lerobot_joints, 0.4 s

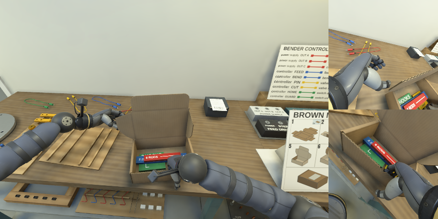R joints 40 27 -63 123 23 -95 58, 430 -43 899, -9 -2 -100, 97 22 -9, 46, tips 15 15 125, 21 76 124, 4 77 124, -12 79 122, -27 81 109. L joints 51 52 -55 88 100 -35 35, 627 173 1006, -2 -84 -54, -100 -1 6, 48, tips 15 -15 124, 21 -78 126, 4 -78 125, -13 -79 122, -28 -81 109. Torso joints 731. Base. Camera 136 -1 1456, 79 -1 -61, -1 -100 0
{"right_j1.pos": 39.7, "right_j2.pos": 27.3, "right_j3.pos": -62.7, "right_j4.pos": 122.8, "right_j5.pos": 22.9, "right_j6.pos": -94.9, "right_j7.pos": 58.1, "right_grip.pos": 48, "right_thumb_x.pos": 15.4, "right_thumb_y.pos": 15.0, "right_thumb_z.pos": 124.7, "right_index_x.pos": 20.7, "right_index_y.pos": 75.8, "right_index_z.pos": 124.4, "right_middle_x.pos": 4.5, "right_middle_y.pos": 76.7, "right_middle_z.pos": 124.4, "right_ring_x.pos": -12.1, "right_ring_y.pos": 78.7, "right_ring_z.pos": 122.0, "right_little_x.pos": -27.2, "right_little_y.pos": 80.7, "right_little_z.pos": 109.0, "left_j1.pos": 51.2, "left_j2.pos": 52.2, "left_j3.pos": -55.4, "left_j4.pos": 88.1, "left_j5.pos": 99.6, "left_j6.pos": -34.8, "left_j7.pos": 34.7, "left_grip.pos": 50, "left_thumb_x.pos": 14.9, "left_thumb_y.pos": -15.3, "left_thumb_z.pos": 124.5, "left_index_x.pos": 21.1, "left_index_y.pos": -78.5, "left_index_z.pos": 125.6, "left_middle_x.pos": 4.3, "left_middle_y.pos": -78.0, "left_middle_z.pos": 125.1, "left_ring_x.pos": -13.0, "left_ring_y.pos": -79.2, "left_ring_z.pos": 122.1, "left_little_x.pos": -27.7, "left_little_y.pos": -80.5, "left_little_z.pos": 108.9, "t1.pos": 731.1, "forward.pos": 0.0, "left.pos": 0.0, "turn_left.pos": 0.0}

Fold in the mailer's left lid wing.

{"right_j1.pos": 39.5, "right_j2.pos": 27.2, "right_j3.pos": -62.9, "right_j4.pos": 121.7, "right_j5.pos": 23.8, "right_j6.pos": -94.8, "right_j7.pos": 57.7, "right_grip.pos": 53, "right_thumb_x.pos": 15.3, "right_thumb_y.pos": 15.1, "right_thumb_z.pos": 124.7, "right_index_x.pos": 21.7, "right_index_y.pos": 81.2, "right_index_z.pos": 126.2, "right_middle_x.pos": 3.0, "right_middle_y.pos": 80.7, "right_middle_z.pos": 126.4, "right_ring_x.pos": -12.1, "right_ring_y.pos": 78.9, "right_ring_z.pos": 122.0, "right_little_x.pos": -27.0, "right_little_y.pos": 80.2, "right_little_z.pos": 108.8, "left_j1.pos": 51.2, "left_j2.pos": 51.7, "left_j3.pos": -55.4, "left_j4.pos": 88.0, "left_j5.pos": 99.2, "left_j6.pos": -34.5, "left_j7.pos": 35.3, "left_grip.pos": 50, "left_thumb_x.pos": 15.0, "left_thumb_y.pos": -15.4, "left_thumb_z.pos": 124.5, "left_index_x.pos": 20.7, "left_index_y.pos": -78.1, "left_index_z.pos": 125.8, "left_middle_x.pos": 4.3, "left_middle_y.pos": -78.0, "left_middle_z.pos": 125.1, "left_ring_x.pos": -13.0, "left_ring_y.pos": -79.4, "left_ring_z.pos": 122.1, "left_little_x.pos": -27.3, "left_little_y.pos": -80.2, "left_little_z.pos": 109.7, "t1.pos": 730.4, "forward.pos": 0.0, "left.pos": 0.0, "turn_left.pos": 0.0}
